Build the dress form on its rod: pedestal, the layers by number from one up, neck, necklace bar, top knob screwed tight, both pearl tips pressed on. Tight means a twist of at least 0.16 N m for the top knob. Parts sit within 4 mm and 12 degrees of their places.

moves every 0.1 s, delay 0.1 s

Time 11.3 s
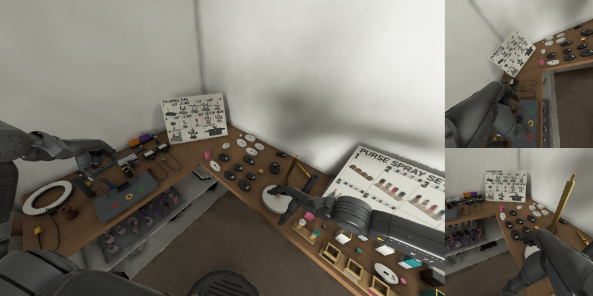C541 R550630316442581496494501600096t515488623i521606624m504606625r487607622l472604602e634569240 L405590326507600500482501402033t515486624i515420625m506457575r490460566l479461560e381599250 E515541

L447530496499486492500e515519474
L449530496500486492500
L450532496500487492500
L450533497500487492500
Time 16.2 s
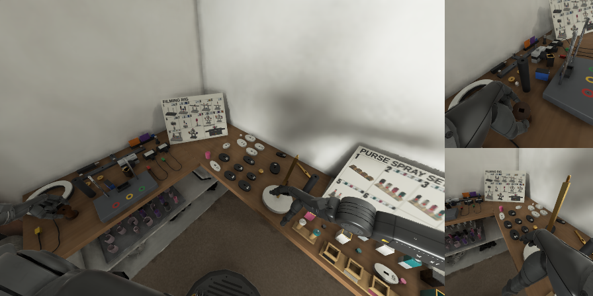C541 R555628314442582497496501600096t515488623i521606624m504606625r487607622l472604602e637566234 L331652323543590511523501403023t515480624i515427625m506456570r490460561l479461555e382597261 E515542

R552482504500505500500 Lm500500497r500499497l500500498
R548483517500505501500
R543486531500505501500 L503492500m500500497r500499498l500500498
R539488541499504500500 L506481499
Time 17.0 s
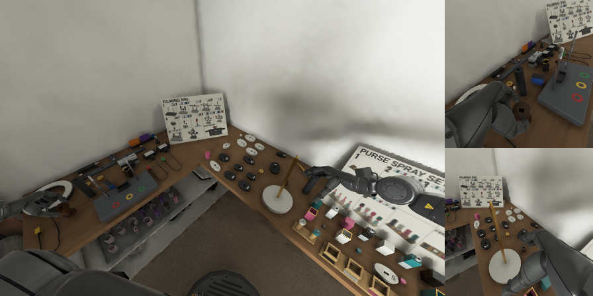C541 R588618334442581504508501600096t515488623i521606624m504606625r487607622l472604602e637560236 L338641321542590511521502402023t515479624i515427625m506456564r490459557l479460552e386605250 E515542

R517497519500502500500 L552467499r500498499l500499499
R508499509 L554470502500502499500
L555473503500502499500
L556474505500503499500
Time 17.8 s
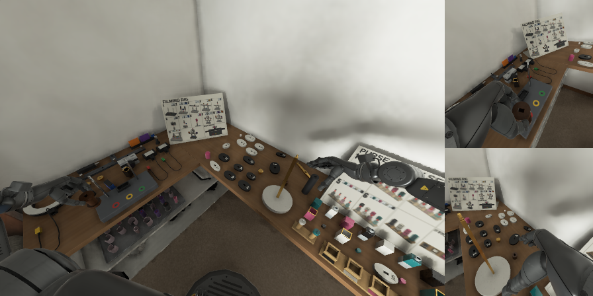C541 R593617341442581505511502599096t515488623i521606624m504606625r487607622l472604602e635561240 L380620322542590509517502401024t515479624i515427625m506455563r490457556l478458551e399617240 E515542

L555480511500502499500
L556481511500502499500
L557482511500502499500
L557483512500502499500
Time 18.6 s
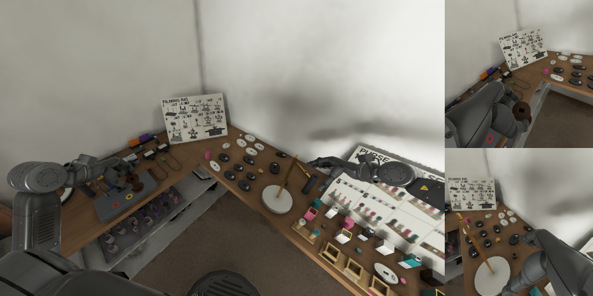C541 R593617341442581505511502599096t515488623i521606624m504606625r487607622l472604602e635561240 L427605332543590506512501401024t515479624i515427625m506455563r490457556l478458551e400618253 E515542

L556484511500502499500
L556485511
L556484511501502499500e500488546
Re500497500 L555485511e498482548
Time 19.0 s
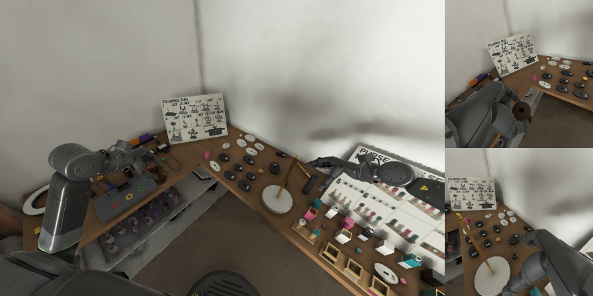C541 R593617341442581505511502599096t515488623i521606624m504606625r487607622l472604602e635561239 L450599336543590505510501400024t515479624i515427625m506455563r490457556l478458551e399614269 E515541

L556484511500502500500e505481553
L557485510500502500500e512478555
L558485510500502499500e518477556
L557486510e524478552
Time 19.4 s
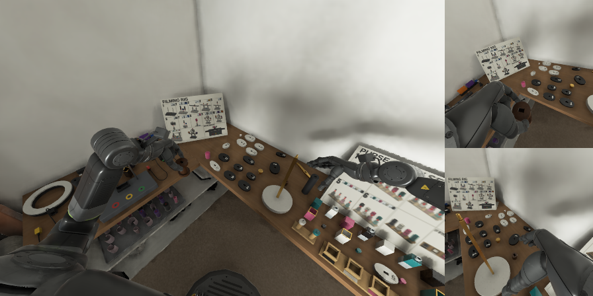C541 R593617341442581505511502599096t515488623i521606624m504606625r487607622l472604602e635560239 L472593340543590504507501400024t515479624i515427625m506455563r490457556l478458551e403605291 E515541

L556485510500502499500e530477550
L555484509e534476546
L555485508500502499500e539478541
L556486508500502499500e548484535
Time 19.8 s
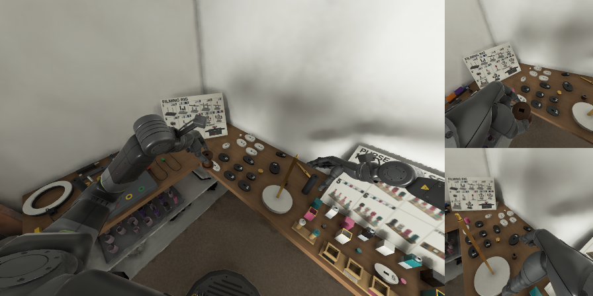C541 R593617341442581505511502599096t515488623i521606624m504606625r487607622l472604602e635560239 L492588343543590504506501400024t515479624i515427625m506455563r490457556l478458551e416596309 E515542

L557487507e554489529
L557487505501502500500
L556485504
L556484503500502499500
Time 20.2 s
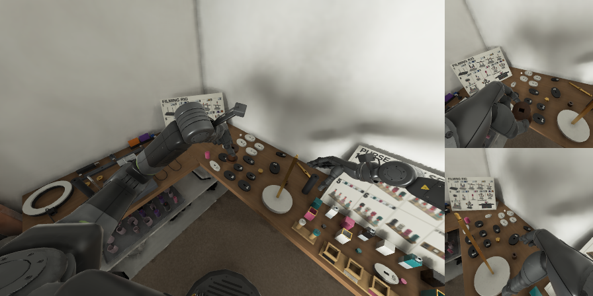C541 R593617341442581505511502599096t515488623i521606624m504606625r487607622l472604602e635560239 L514583346543590503503501400024t515479624i515427625m506455563r490457556l478458551e438591319 E515542

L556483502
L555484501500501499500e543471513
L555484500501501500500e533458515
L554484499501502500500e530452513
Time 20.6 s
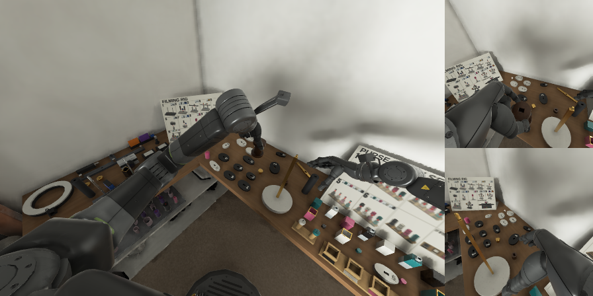C541 R593617341442581505511502599096t515488623i521606624m504606625r487607622l472604602e635560239 L537577347543590501502501400024t515479624i515427625m506455563r490457556l478458551e456580325 E515542

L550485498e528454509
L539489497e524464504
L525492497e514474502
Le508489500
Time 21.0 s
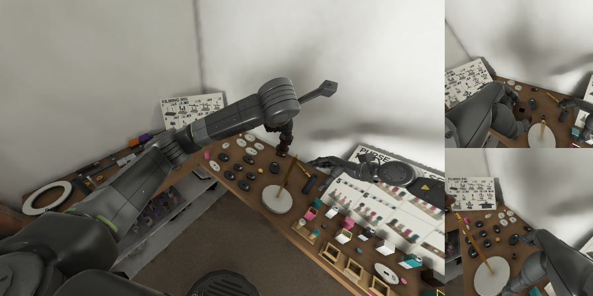C541 R593617341442581505511502599096t515488623i521606624m504606625r487607622l472604602e634560239 L556573346543590501500501400024t516479624i515427625m506455563r490457556l478458551e465565327 E515542

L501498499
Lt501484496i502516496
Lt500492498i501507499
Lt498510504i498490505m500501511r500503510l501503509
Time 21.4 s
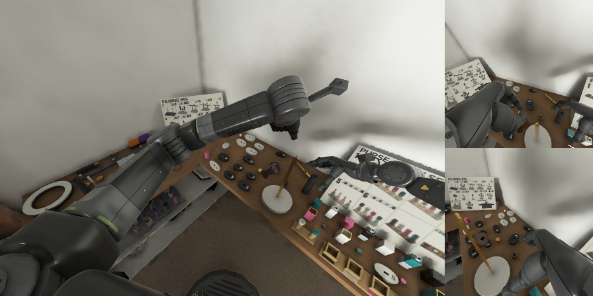C541 R593617341442581505511502599096t515488623i521606624m504606625r487607622l472604602e635560239 L558572346543590501500501400000t517460620i518447621m506455563r490457556l478458551e466564327 E515542

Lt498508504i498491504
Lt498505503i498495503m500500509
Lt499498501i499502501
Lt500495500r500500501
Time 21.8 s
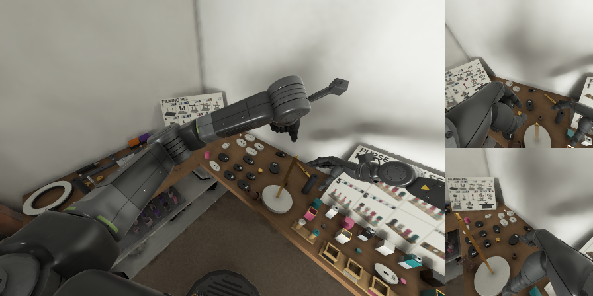C541 R593617341442581505511502599096t515488623i521606624m504606625r487607622l472604602e635560239 L558572346543590501500501400003t515466624i516440625m506456574r490460566l479462559e466564327 E515542

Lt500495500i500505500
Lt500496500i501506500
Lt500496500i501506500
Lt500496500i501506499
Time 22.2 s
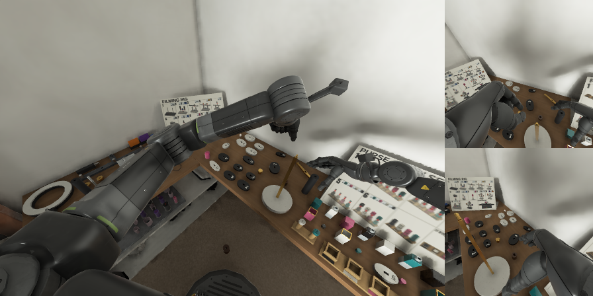C541 R593617341442581505511502599096t515488623i521606624m504606625r487607622l472604602e635560239 L558572346543590501500501400000t515461624i516446626m506456574r490460566l479461560e466564327 E515542

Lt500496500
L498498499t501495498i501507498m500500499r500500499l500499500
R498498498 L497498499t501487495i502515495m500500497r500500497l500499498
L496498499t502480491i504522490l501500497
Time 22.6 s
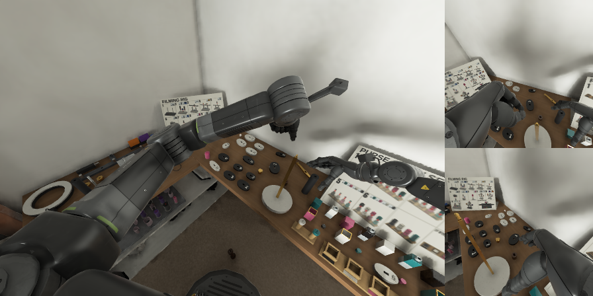C541 R593617341442581505511502599096t515488623i521606624m504606625r487607622l472604602e635560239 L557572346543590501500501400000t515459624i517449626m506456573r490460565l479461559e466564327 E515542

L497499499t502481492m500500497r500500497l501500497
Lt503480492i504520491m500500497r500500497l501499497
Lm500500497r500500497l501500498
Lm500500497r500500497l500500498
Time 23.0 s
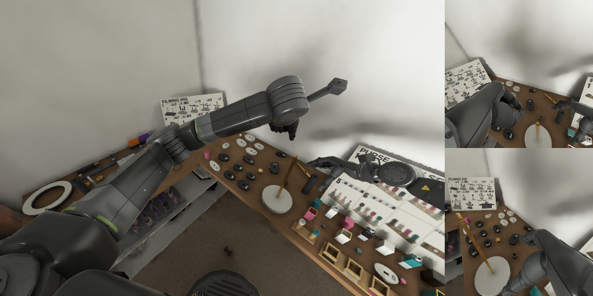C541 R593617340442581505511502599096t515488623i521606624m504606625r487607622l472604602e635560239 L557572346543590501500501400000t514458624i517450625m506456569r490460561l479460555e466565327 E515542

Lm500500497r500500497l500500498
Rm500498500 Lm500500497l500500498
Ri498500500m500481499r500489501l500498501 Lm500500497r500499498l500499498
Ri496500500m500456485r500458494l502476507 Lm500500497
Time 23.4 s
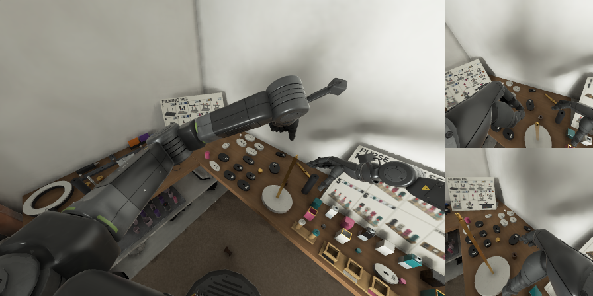C541 R593617340442581505511502599096t515488623i521606624m504600625r488604622l472604603e635560239 L557572346543590501500501400000t514458624i517450625m506456565r490460558l479460553e466565327 E515542

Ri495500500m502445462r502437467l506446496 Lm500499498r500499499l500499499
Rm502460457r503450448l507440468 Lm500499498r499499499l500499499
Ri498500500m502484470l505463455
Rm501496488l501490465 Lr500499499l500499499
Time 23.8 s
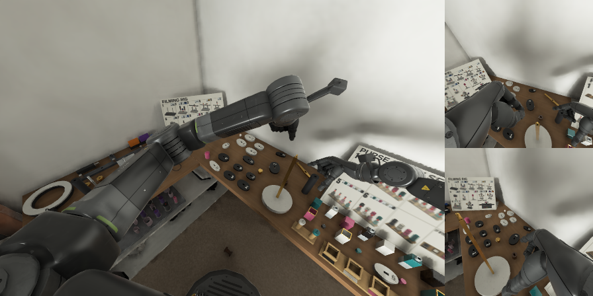C541 R593617340442581505511502599072t515488623i516604624m506544581r490539574l479538576e635560239 L557572346543590501500501400000t514458624i517450625m506455563r490459557l478459551e466565327 E515542

Rm500499494l500500486 Lr500498499
Ri500499500m500500495r500501495l500501494 Lr500499499
R495492498t500506501i500494501 L494498497501503499500t503486494i503515493m500500501r500500501l500500501
R489481496500501501500t500511501i500489501 L487498495502507499500t501502499i500498499m500501505r500500503l501502504
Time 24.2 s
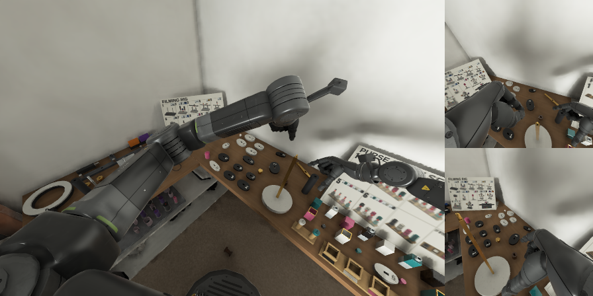C541 R592616340442581505511502599069t515489623i515603624m506544574r490540567l479539560e635560239 L557572346544590501499502400000t514458624i517450625m506455563r490458556l478458551e465565327 E515542

R482467494500502502500t500512501i500486501 L477498492504511498500t501520500i498477501m500501510r500502508l501503507
R478457493500502503500t500513500i500486500 L470498490505515497500t500524500i498474500m500501509r500501505l500501504
R475452494500502503500t500512500i500487500 L467497488505517496500t500520501l500500502e454511501
R474452494500503504500t500513500i500488500 L466497488505518496500m500500502r500500502l500500502
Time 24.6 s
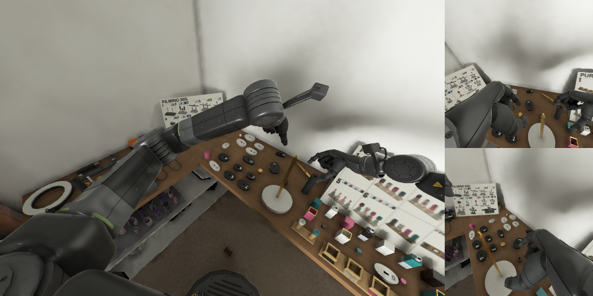C541 R585601338439579507513502599044t515506624i515585625m506544574r490540566l479539560e636554236 L547572343547588498480508402024t515480624i515425625m506457573r490459562l478460557e450569328 E515542

R474454497500503504500t500511500i500494500 L466497487505518496500m500500502l501501503
R473455500500503504500t500504500i500495500e499483506 L467498487504519496500r500500502
R472455504500502504500t500503500 L467498488504519496500r500500502
R472458507499502503500t500502500 L466498489504518495500
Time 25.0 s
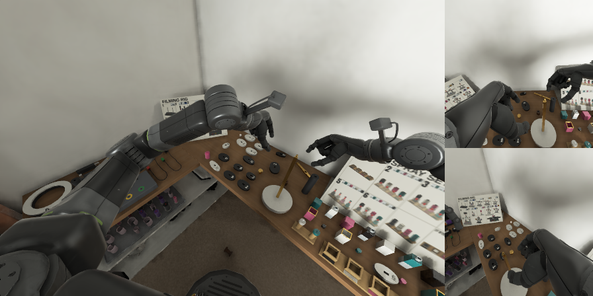C541 R573581339435575509518503598030t515515624i515576625m506544574r490540566l479539560e635548238 L532571337550586491455517413029t515483625i515423625m506457575r490459565l479461559e432573326 E515542

R475464507499502503500t500504500i500495500r500500499 L466498488504518495500r500501501
R480473506500502503500t500501500i499500500r499500500 L466498488504518495500
R488484503t500501500r499500500 L467497488503519495500
R494493501r500501500 L467497488502519494500
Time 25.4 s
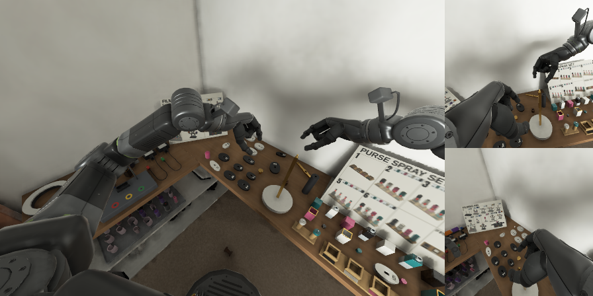C541 R567572341433573511520504598028t515517624i515576625m506544574r490540566l478539560e634544243 L520570333553583482436525428029t515483625i515423625m506457575r490460566l479461560e414577318 E515542

Ri500501500r501500500 L468497489502518494500
L469498491502517494500
L475497493501515495500
L481498494501511497500e484499487
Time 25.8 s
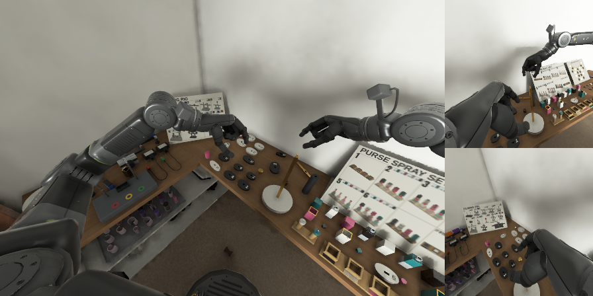C541 R567572341433573511520504598028t515518624i515576625m506544574r491540566l479539560e634544244 L509569330554580473425532442029t515483625i515423625m506457575r490460566l479461560e401578310 E515542

L489498496501507498500
hold
hold
L500499499
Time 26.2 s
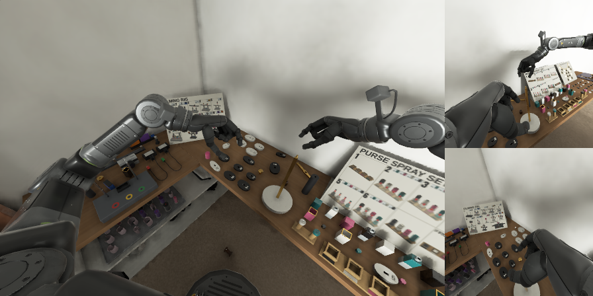C541 R567572342433573511520504598028t515518624i515576625m506544574r491540566l479539560e634544244 L507570329554579471422534447029t515483625i515423625m506457575r490460566l479461560e399579308 E515542

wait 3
L500499499
hold
hold
L500500498
B500500503
B501501509
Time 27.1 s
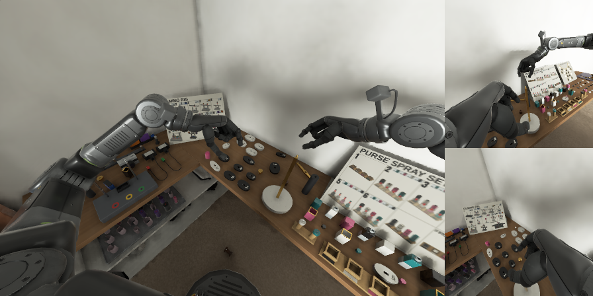C541 R567572342433573511520504598028t515518624i515576625m506544574r491540566l479539560e634544243 L507570329554579471422534447029t515483625i515423625m506457575r490460566l479461560e399579308 E515542

B503501518
L499499500 B504502528
B505502538
R499499500 B506503547
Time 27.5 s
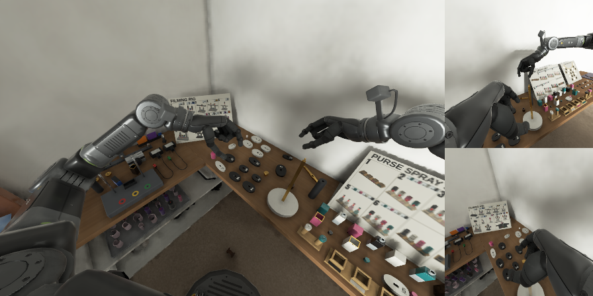C541 R567572342433573511520504598028t515518624i515576625m506544574r491540566l479539560e634544244 L507570329554579471422533447029t515483625i515423625m506457575r490460566l479461560e399579308 E515542

B507503554
B508504561
B509505567
B510505573
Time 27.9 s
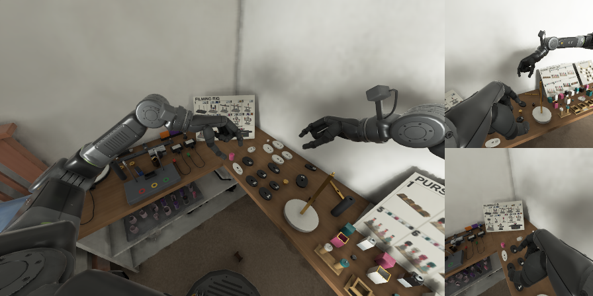C541 R567572342433573511520504598028t515518624i515576625m506544574r491540566l479539560e634544244 L507570329554579471422533447029t515483625i515423625m506457575r490460566l479461560e399579308 E515542

B510505578
B511506581
B511506583
B511506583
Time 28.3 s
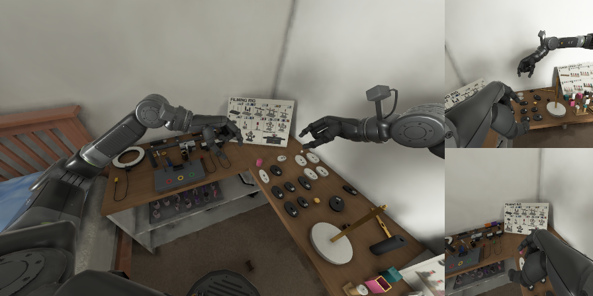C541 R567572341433573511520504598028t515518624i515576625m506544574r491540566l479539560e634544239 L507570329554579471422533447029t515483625i515423625m506457575r490460566l479461560e402579310 E515541

B511506585
B511506583
B510505580
B510505577
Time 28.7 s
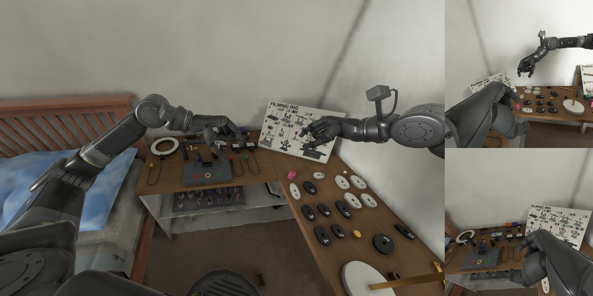C541 R567572341433573510520504598028t515518624i515576625m506544574r491540566l479539560e634544239 L507570329554579471422534447029t515483625i515423625m506457575r490460566l479461560e402579310 E515541

B510505573
B509505567
B508504561
B507504554
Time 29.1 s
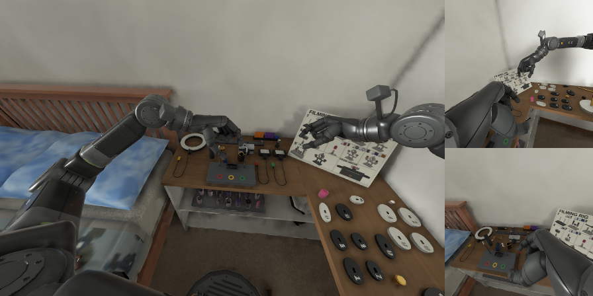C541 R567572341433573510520504598028t515518624i515576625m506544574r491540566l479539560e634544243 L507570329554579471422534447029t515483625i515423625m506457575r490460566l479461560e399579308 E515542

B506503546
B505502538
B504502528
B502502519
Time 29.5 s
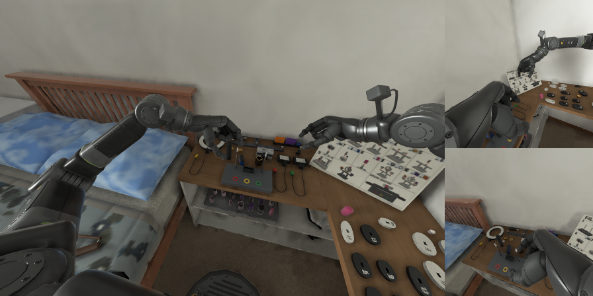C541 R567572341433573511520504598028t515518624i515576625m506544574r491540566l479539560e634544243 L507570329554579471422534447029t515483625i515423625m506457575r490460566l479461560e400579308 E515542

B501501509
hold
hold
hold
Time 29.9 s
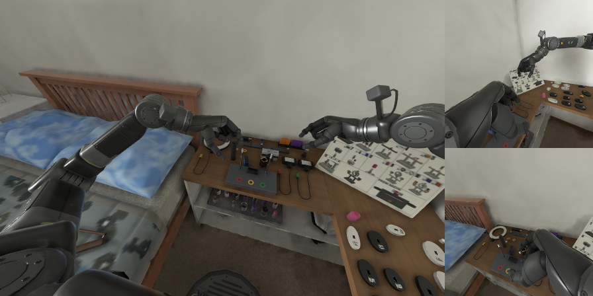C541 R567572341433573511520504598028t515518624i515576625m506544574r491540566l479539560e634544244 L507570329554579471422534447029t515483625i515423625m506457575r490460566l479461560e399579308 E515542

hold
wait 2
R498499499500500501500
R494498499499500504500
R487497499498500509500
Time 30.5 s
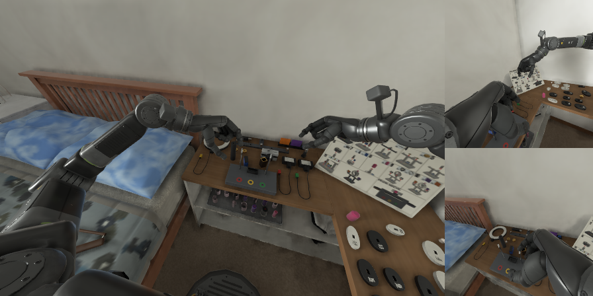C541 R566572342432573511520504598028t515518624i515576625m506544574r491540566l479539560e634544244 L507570329554579471422534447029t515483625i515423625m506457575r490460566l479461560e399579308 E515542

R479495500497501514500
R471493500495501521500
R464489500492502527500
R461486501489503533500
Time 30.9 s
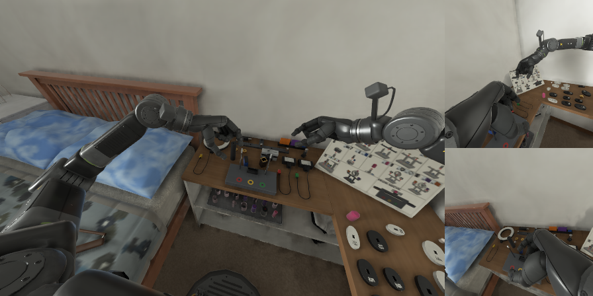C541 R557570342418556508519514597028t515518624i515576625m506544574r491540566l479539560e633547247 L507570329554579471422534447029t515483625i515423625m506457575r490460566l479461560e399579308 E515542

R460481502487504539500
R462478503483505544500
R466475506479506549500
R473475510475508553500
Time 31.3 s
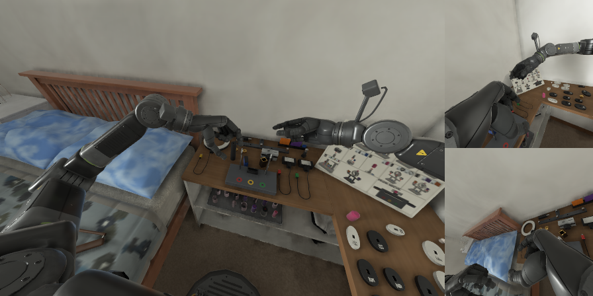C541 R539558344400498508506546589028t515518624i515576625m506544574r491540566l479539560e630555253 L507570329554579471422534447029t515483625i515423625m506457575r490460566l479461560e399579308 E515542

R482477515470510557500
R493483520466510560500
R504494525462511562500
R515510529457513564500
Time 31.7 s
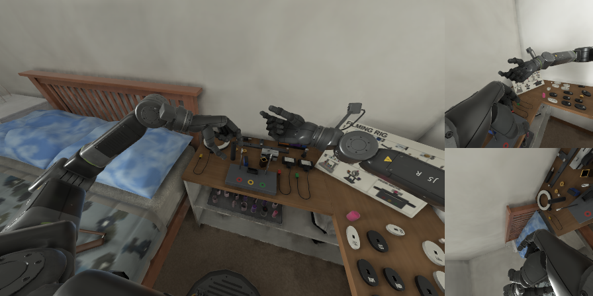C541 R536550351426441532473570567028t515518624i515576625m506544574r491540566l479539560e626569259 L507570329554579471422534447029t515483625i515423625m506457575r490460566l479461560e399579308 E515542

R521528530453514565500
R524548527451515566500e479549501
R522568520448516565500e477552497
R516585509446517564500
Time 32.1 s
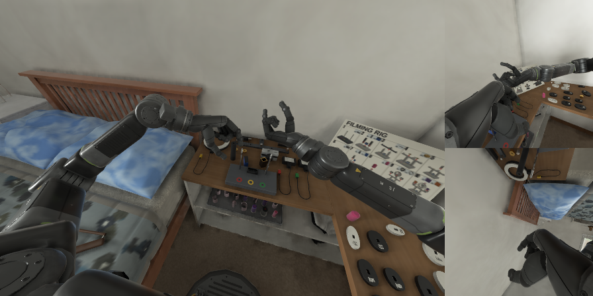C541 R549568366505451587418547531028t515518624i515576625m506544574r491540566l479539560e618587260 L507570329554579471422534447029t515483625i515423625m506457575r490460566l479461560e399579308 E515541

R507597495445518562500
R496603478444519559500e473546485
R485604462442519555500e472544481
R474597447442518551500e472541478
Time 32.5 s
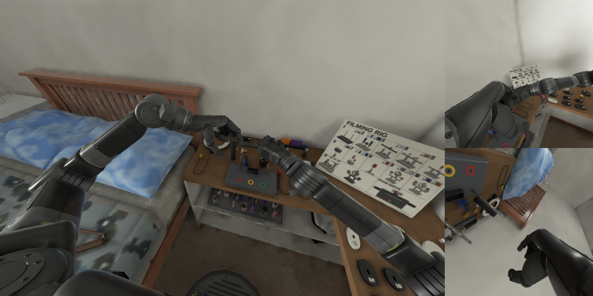C541 R550606362533532589406501535028t515518624i515576625m506544574r491540566l479539560e608605254 L507570329554579471422534447029t515483625i515423625m506457575r490460566l479461560e399579308 E515542

R466584435443517546500e472537476
R461570427445516541500e472534475
R458554423446515536500e472530474
R459538424449512531500e474525475
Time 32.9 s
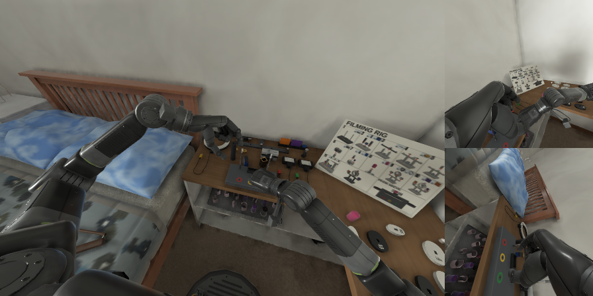C541 R535641334505595530424484563028t515518624i515576625m506544574r491540566l479539560e597619244 L507570329554579471422534447029t515483625i515423625m506457575r490460566l479461560e399579308 E515541

R462523427453509527500e475520475
R466512432457507524500e477518476
R471503440462505520500e479514478
R477497449467503516500e482511482
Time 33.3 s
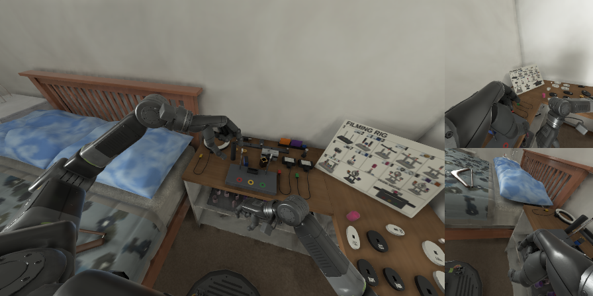C541 R519650303469590470436504577028t515518624i515576625m506544574r491540566l479539560e588627234 L507570329554579471422534447029t515483625i515423625m506457575r490460566l479461560e400579308 E515541

R482493458472502513500e485508485
R487493468478501510500e488507488
R492494477485500507500e491505491
R495495485490499505500
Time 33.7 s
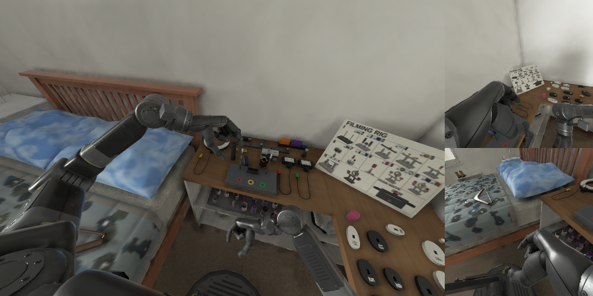C541 R511647286455568442436520574028t515518624i515576625m506544574r491540566l479539560e583630228 L507570329554579471422534447029t515483625i515423625m506457575r490460566l479461560e400579308 E515542

R498497493
hold
R501500500500500500500
hold
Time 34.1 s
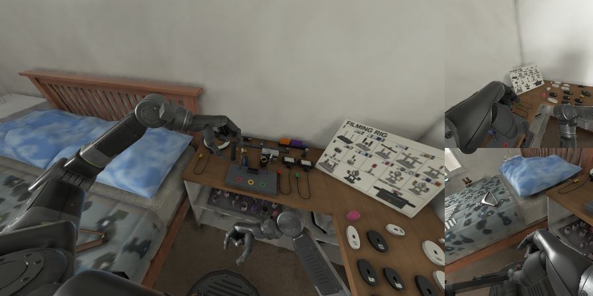C541 R510646283453562438435523572028t515518624i515576625m506544574r491540566l479539560e582630228 L507570329554579471422534447029t515483625i515423625m506457575r490460566l479461560e400579308 E515542

hold
hold
hold
R502500500
R503500500
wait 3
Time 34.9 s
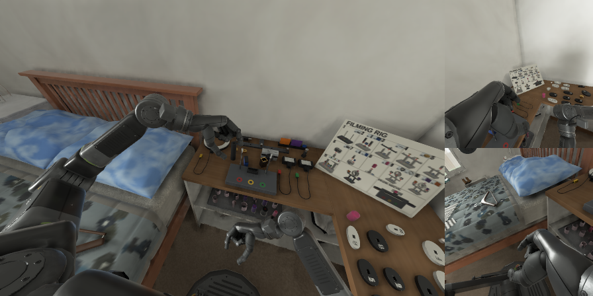C541 R511646283453562438435523572028t515518624i515576625m506544574r491540566l479539560e582630228 L507570329554579471422534447029t515483625i515423625m506457575r490460566l479461560e400579308 E515542

R501500501499501500500
R503505506498505498500
R508514515496511496500
R514526525493520494500
R523538534489528492500e492503494
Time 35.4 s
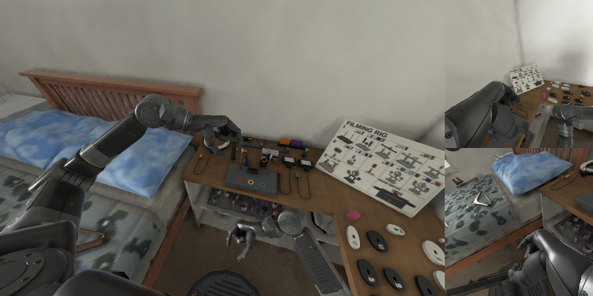C541 R513651289447561441447530579028t515518624i515576625m506544574r491540566l479539560e582630227 L507570329554579471422534447029t515483625i515423625m506457575r490460566l479461560e400579308 E515542

R534550539486535489500e489504493
R546562540484542486500e488504492
R558573535483547484500e488504490
R568582524483550483500e487504489
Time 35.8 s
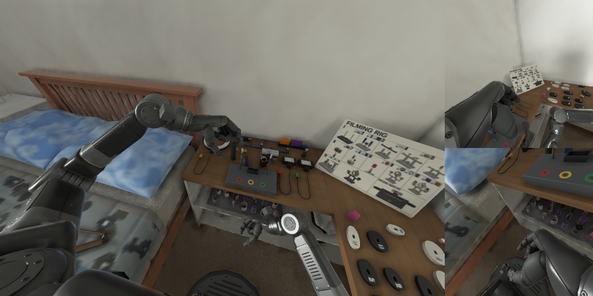C541 R532679307429562466508555583028t515518624i515576625m506544574r491540566l479539560e577631225 L507570329554579471422534447029t515483625i515423625m506457575r490460566l479461560e400579308 E515542

R577588508483551482500e486504488
R582591489483550481500e484504487
R581589470484548480500
R574584453485544480500
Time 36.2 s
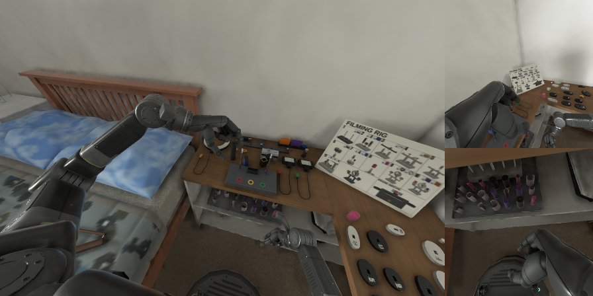C541 R563715302434575497567561543028t515518624i515576625m506544574r491540566l479539560e572633221 L507570329554579471422534447029t515483625i515423625m506457575r490460566l479461560e399579308 E515542

R564577438487539481500
R552567429489533483500
R539557425490527485500
R526546428491521487500
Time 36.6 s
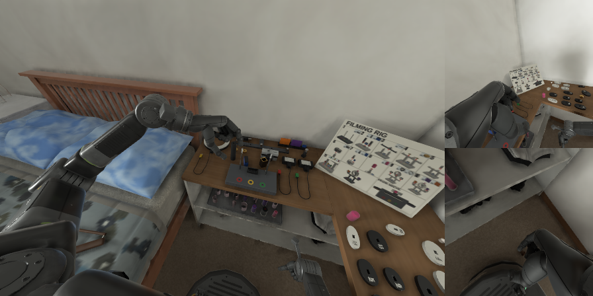C541 R582738279450586508587550504028t515518624i515576625m506544574r491540566l479539560e567634216 L507570329554579471422534447029t515483625i515423625m506457575r490460566l479461560e399579308 E515542

R516537434492517489500
R508529442493513492500
R503520456495509495500
R501512470497506497500
